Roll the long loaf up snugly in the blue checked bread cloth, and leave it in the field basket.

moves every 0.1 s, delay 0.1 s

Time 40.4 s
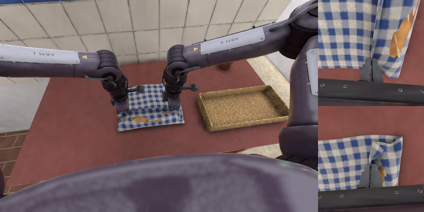C559 R511636331500600500514500401002e575532315 L457636326500600500514500401002e401531293

hold
hold
R500500499501500500534 L500500499500500500534
hold
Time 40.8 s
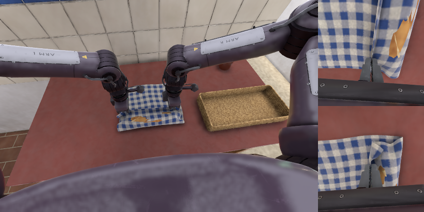C559 R511636331500600499514499401002e575532315 L457636326500600500514500401002e401531293

L500499499
hold
R500499499
hold
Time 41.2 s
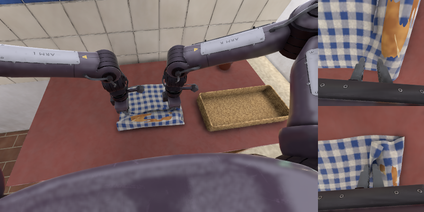C559 R511636331500600500514500401014e575532315 L457636326500600500514500401034e401531293

hold
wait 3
R500499499
R499496503 L499497503
R499493509 L499494509
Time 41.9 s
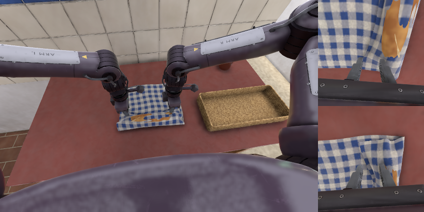C559 R511636331500600500514500401036e575532315 L457636326500600500514500401036e401531293

R498491519 L498491517
R497491527 L497490525501500500500e508495504
R496496537501500500500 L496495535502500500500e515497508
R496502545502500500500 L496502544502500500500e520504512
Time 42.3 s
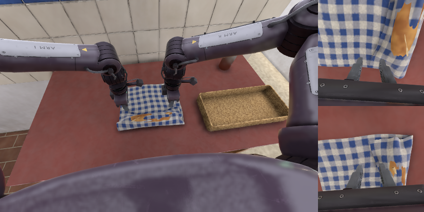C559 R510633340500600500514500401036e573531316 L456633334500600500514500401036e403530294

R496506550503500500500 L496505548502500500500e524508514
R495506552503500501500 L496506549503500500500
R495507550503500501500 L496506548504500501500
R496507547503500500500 L495507545503500501500
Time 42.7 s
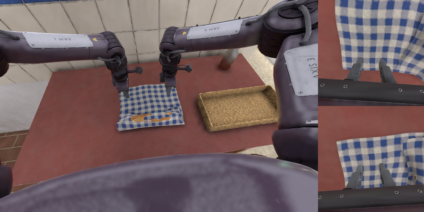C559 R508635361500600503514503401036e563533318 L454635355500600503514503401036e412532299

R497512535501500500500 L497513533500500500500
R498519520498500500500 L499520517497500499500
R499520508497500500500 L500520505497500499500e520527506
R500515501497500499500 L500514500498500500500
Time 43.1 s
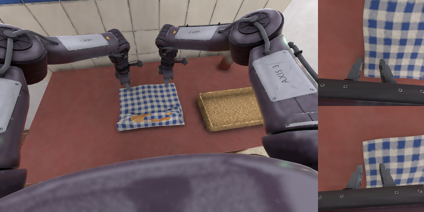C559 R507641378499600503514503401036e550541320 L452642370500600502514502401036e425541304

R500511498 L499510497
R500509497 L500508497
R501505498 L500505498
L500502498
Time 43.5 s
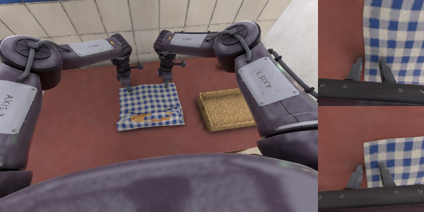C559 R506647378500600500514500401036e545546320 L452647371500600500514500401036e428546305

hold
hold
R501501498500500500464 L500502498500500500464
L500501498
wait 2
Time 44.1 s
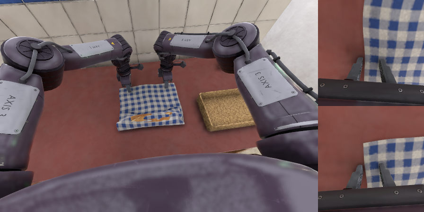C559 R506647379500600500514500401036e545546320 L452647371500600500514500401036e428546306

hold
hold
hold
hold
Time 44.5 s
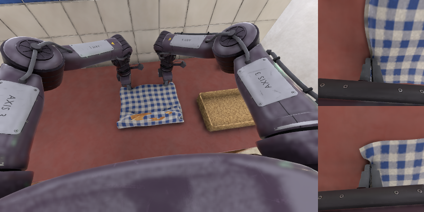C559 R506647379500600500514500401002e545547320 L452647371500600500514500401002e428546306

hold
hold
R501495496 L500496495
R502487491 L501488491
R502473484 L501476485
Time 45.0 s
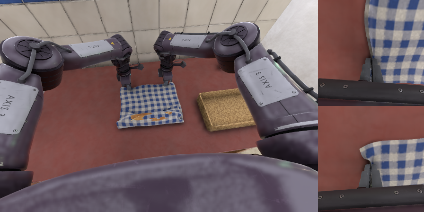C559 R507646378500600500514500401002e545546320 L452646370500600500513500401002e427545305

R503462478 L502465479
R504456473 L503458475
R504454471 L503456473
R505454471 L504457472e483473488
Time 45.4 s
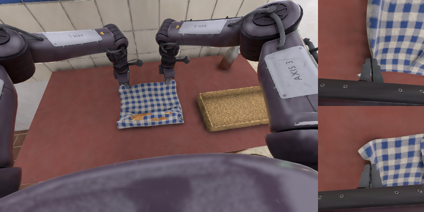C559 R508631370500600501514501401002e557535319 L453632362500600501514501401002e417535302

R505456469e519472490 L504459470e486473487
R505460464497500500500e515469488 L505461466497500500500e490470485
R505464458495500499500e511468485 L505465461495500499500e494469485
R506469453492501499500e508470484 L506470456492500499500e495473485
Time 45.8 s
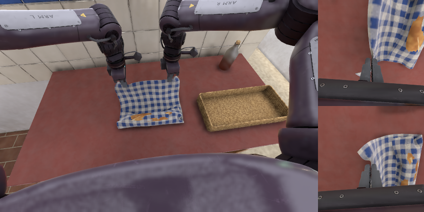C559 R510613356500600499514499401002e568522314 L455615349500600500513500401002e409523295

R507475450490501499500e508476485 L506476451490500499500e497477486
R508483447489500498500e509481487 L507484449489500499500e495482487
R508491444488500498500e509486489 L508491447488500498500e492492491
R508499444488500498500e511496494 L508499446488499498500e490501494
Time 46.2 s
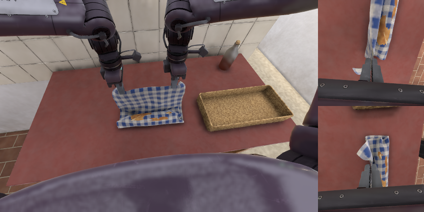C559 R513602335502599487514487402002e574510307 L458604329502599487513487402002e405512288

R507506444488500499500e512505498 L507506447488499498500
R507514446489500499500 L507513449489500499500
R507521449491500499500 L507520451491500499500
R506529454494500499500 L507528456495500499500
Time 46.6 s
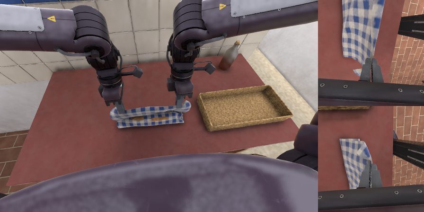C559 R516604311504596472513471405002e580511305 L461606306504596471514471405002e400514286

R505535459 L506534462
R505540466502500500500 L504539469503500500500
R504543474507500501500 L503541477507500501500
R502542484511500502500 L502538486511500501500
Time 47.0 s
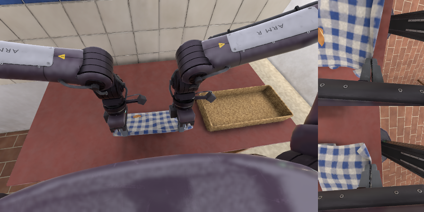C559 R518619293505595468513468406002e582521309 L463621290504595469513469406002e397524288

R501539493513500502500 L501534494513500501500
R500535501512500502500 L500532502512500501500
R499531507509500502500 L499529507509500502500
R499523509505500501500 L498522508505500501500
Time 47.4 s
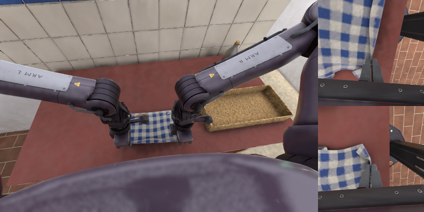C559 R519637290502599485514485402002e579530314 L464637287503599485514485402002e398532293

R500515507 L499514506
R499507503501500500500 L500507503
hold
hold
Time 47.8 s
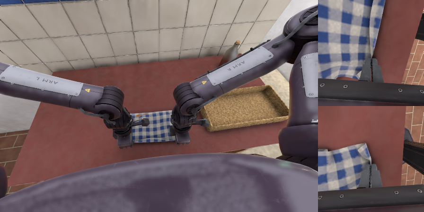C559 R518645293502599489514489402002e577535315 L464645290502599490514489402002e400536294

hold
R500500500500500500540 L500499499500500500534
R500500500500500500540
R501499499500500500540
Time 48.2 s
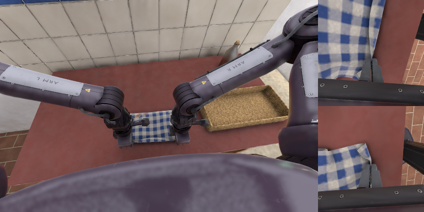C559 R518645293502599490514489402002e577535316 L464645290502599490514489402002e400536294

R501499498500500500540
R500500499500500500540
R500500499500500500540
R500499499500500500540
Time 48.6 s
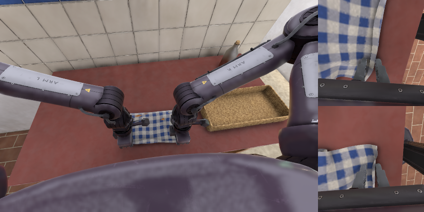C559 R519645293502599489514489402028e577535316 L464645290502599490514489402026e400536294

R500499499501500500540
R500500499501500500540
R500500499500500500500
hold
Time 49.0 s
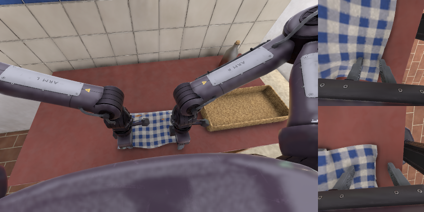C559 R519645293502599490514490401081e577535316 L464645290502599490514489402036e400536294

hold
R500498499 L500499499
R500494497e499494499 L500495498
R500488494e500490498 L500490497
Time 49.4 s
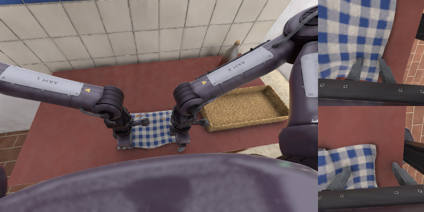C559 R519645293502599490514490402092e577535316 L464645290502599490514489402036e400536294

R499480493e502487496 L498483495
R496474496 L493478495
R488471507502501500500 L480479498499500500500e479484480
R478471520503501500500 L468484500497500500500e472487473
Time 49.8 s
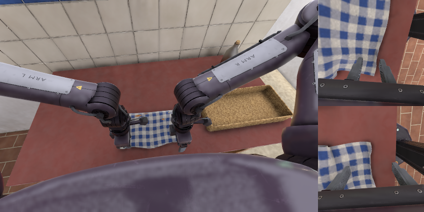C559 R518636291501599490514490401092e578529314 L462637288502599490514490402036e397532291

R470477528503501500500 L460487501496500500500e467492467
R465484530503501500500 L457487502496500499500e469495463
R462492530503501500500 L457487503497500499500
R462498529503501501500 L458487502497500500500
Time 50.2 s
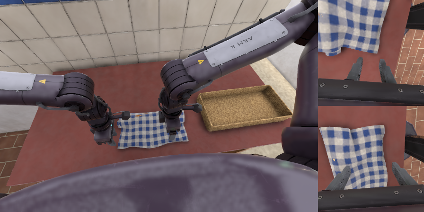C559 R506627302501600494512494401092e570523315 L446631289503599485514484402036e383528276

R464500527503501501500 L463489501497500501500
R469500523503501501500 L470490501497500501500
R479500516503501501500 L479493501
R488500510e486499500 L488495500
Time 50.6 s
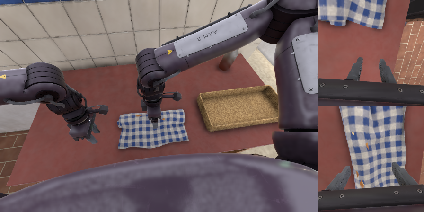C559 R490626315501600498510498401092e556524317 L430626290503598480514480403036e375529262

R495500504 L495497499
hold
hold
hold
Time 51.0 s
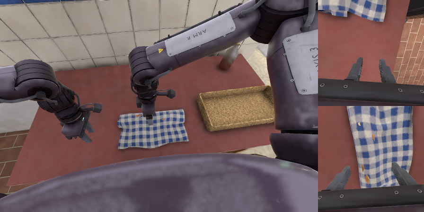C559 R486627317500600500510500400092e553523317 L426625291503598480514480403036e373529259

hold
R502499499
R502499500
R502499500
hold
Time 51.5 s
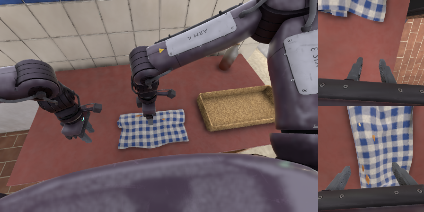C559 R486626318500600500510500400092e553523317 L426625291503598480514480403036e373529259

hold
hold
R501504499
R501510499
R501517499
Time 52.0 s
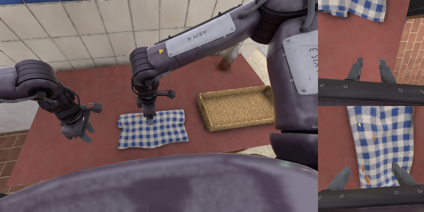C559 R486628318500600500510500400092e553524317 L426625291503598480514480403036e373529259

R501523499
R501524499
R501522499
R501521499
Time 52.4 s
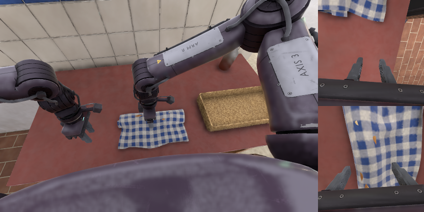C559 R487638318500600500510500400092e551529319 L426625291503598480514480403036e373529259

R501520499e494510502
R502516499
R501510499
R501505499
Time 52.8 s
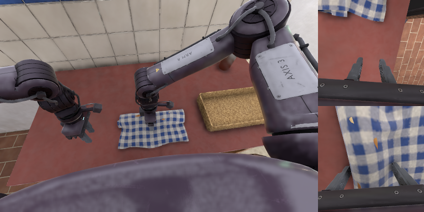C559 R487646317500600500510500400092e548534320 L426625291503598480514480403036e373529259

hold
hold
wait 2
R501499499500500500497
hold
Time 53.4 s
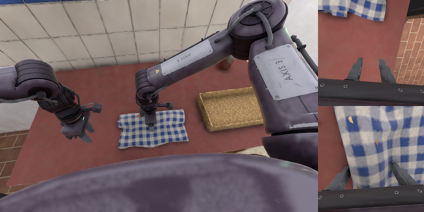C559 R487647318500600500510500400092e548535320 L426625291503598480514480403036e373529259

hold
R501500500501500500497
hold
R501499499500500500497
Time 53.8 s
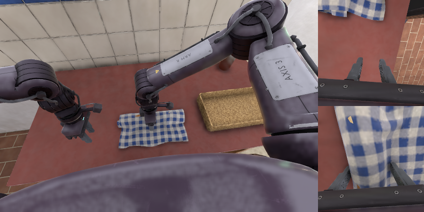C559 R487647318500600500510500400086e548535320 L426625291503598480514480403036e373529259

hold
R501499499500500500497
hold
R501500499500500500497
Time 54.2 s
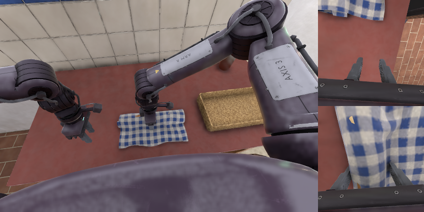C559 R487647318500600500510500400080e548535320 L426625291503598480514480403036e373529259

hold
R501499499500500500497
R501499499
R501499499500500501497
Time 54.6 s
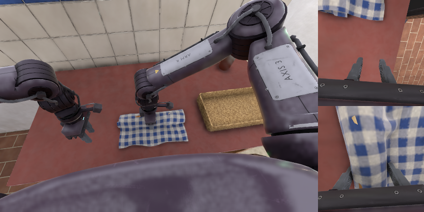C559 R487647318501600500510500400074e548535320 L426625291503598480514480403036e373529259

hold
R501500499500500500497
hold
R501499499500500500497
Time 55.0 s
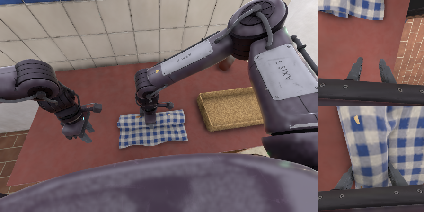C559 R486647318500600500510500400068e548535320 L426625291503598480514480403036e373529259

hold
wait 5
R501495499
R501490499
R501485500
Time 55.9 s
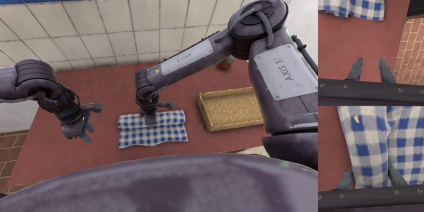C559 R487646317500600500510500400067e548535320 L426625291503598480514480403036e373529259

R502482499
R503474499
R504466500
R505460500e511476493
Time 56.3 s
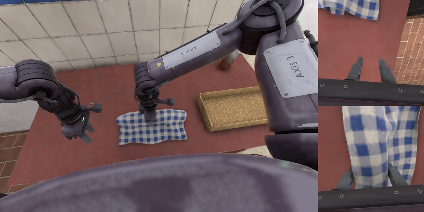C559 R487638318500600500510500400067e551530319 L426625291503598480514480403036e373529259

R507458501e512474491
R511458502e517476490
R518461503e523480490
R529469507501500500500e530484489
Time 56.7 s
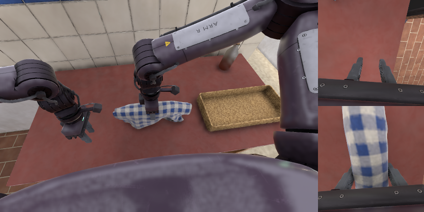C559 R490620319500600500510500400067e558519315 L426625291503598480514480403036e373529259

R539477510e537488487
R547487512e541495486
R549495513501499500500e542501485
R550500513e541505484
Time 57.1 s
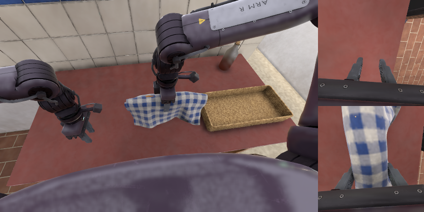C559 R506610323500600501510501400067e575514309 L426625291503598480514480403036e373529259

R550500513501499500500e539505481
R551500513e537506479
R551500513502500499500e534508479
R550500513502500499500e532509478
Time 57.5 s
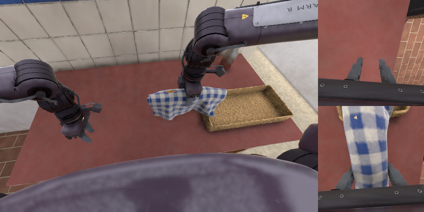C559 R528610329499600502511502401067e593516300 L426625291503598480514480403036e373529259

R550500513e529510478
R550500514501499500500e527512477
R550500513502499500500e524513477
R550500513e520513479
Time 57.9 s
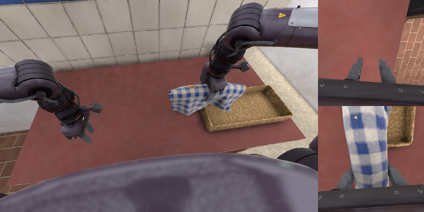C559 R550610336499600504512504401067e607521289 L426625291503598480514480403036e373529259

R550500513e516512482
R549500513502500499500e513511484
R549499513502499499500
R549499513
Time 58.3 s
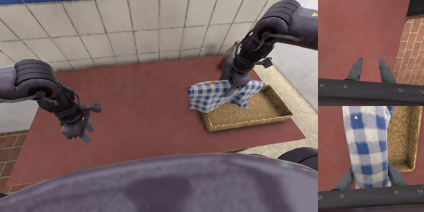C559 R572611342499600506513506401067e616527280 L425625291503598480514480403036e373529259

R549500513501500500500
R545499513
R540499511501499499500
R528499507
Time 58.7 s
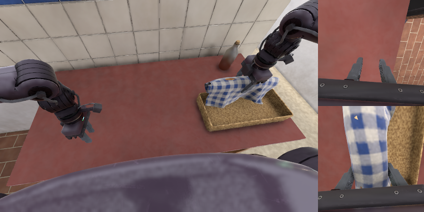C559 R594611349498600507513507401067e619532275 L425625291503598480514480403036e372529259

R517498504501500499500
R507498501
hold
hold
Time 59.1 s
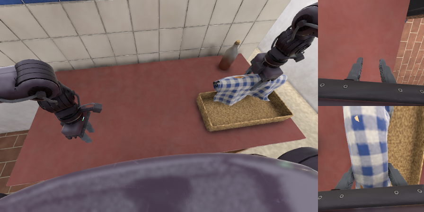C559 R603611351499600508514508401067e620533274 L425625291503598480514480403036e372529259

hold
R499498499
R498498499
R497497498
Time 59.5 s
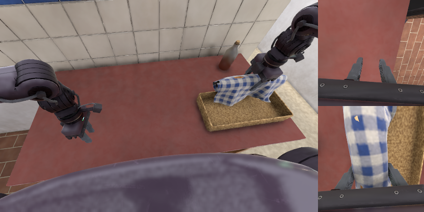C559 R603611351499600508514508401067e620533274 L425625291503598480514480403036e372529259

hold
R499498499
hold
hold
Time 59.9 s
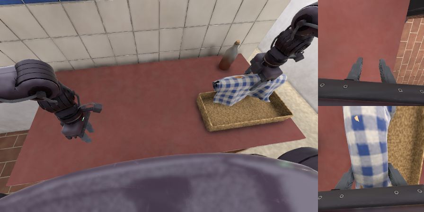C559 R602611351499600508514508401067e620533274 L425625291503598480514480403036e373529259

hold
hold
hold
hold
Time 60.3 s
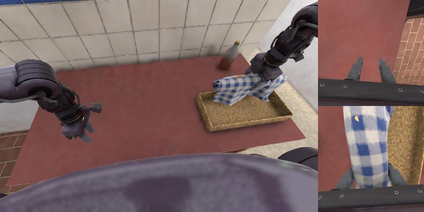C559 R602611351499600508514508401067e620533274 L425625291503598480514480403036e372529259

hold
hold
hold
hold
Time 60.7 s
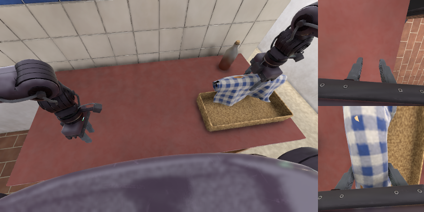C559 R602611351499600508514508401067e620533274 L425625291503598480514480403036e372529259

hold
hold
R500504498
R500512499
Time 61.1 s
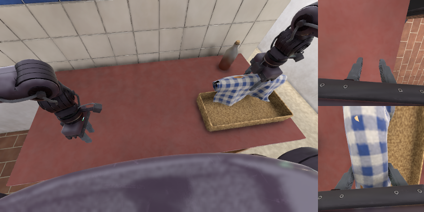C559 R602611351499600508514508401067e620533274 L425625291503598480514480403036e372529259

R500522499e500509504
R501529499e501515504
R502530494e502515501
R502526489500499500500e503513497
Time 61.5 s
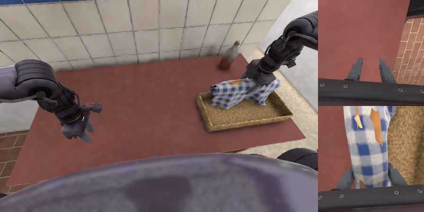C559 R603621351499600508514508401067e620538275 L425625291503598480514480403036e373529259

R502520484499499500500e503511495
R502516481498500500500
R502514480498500500500
R502515479498500500500
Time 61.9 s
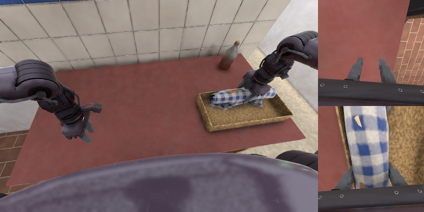C559 R604631345499600506515506401067e622543272 L425625291503598480514480403036e372529259

R502515479497500499500
R502514480497500499500
R502513483497500500500
R501513485498500500500
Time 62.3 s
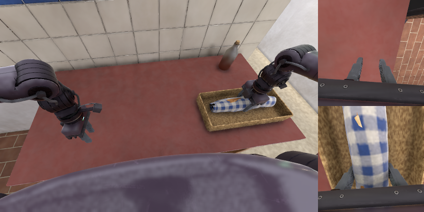C559 R605638337500600502515502401067e623546268 L425625291503598480514480403036e372529259

R501511489
R500507494
R499503497
hold
